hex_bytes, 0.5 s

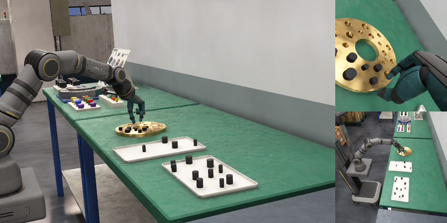R -138 370 1672, 0 100 1, 68 -1 73, 13, tips 13 21 104, 13 56 105, 5 37 58. Base. Camera 441, -1 20 98, 100 5 0

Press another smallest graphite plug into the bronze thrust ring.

3884EC79380380995FDA980C8018058008008008017F782F800800800
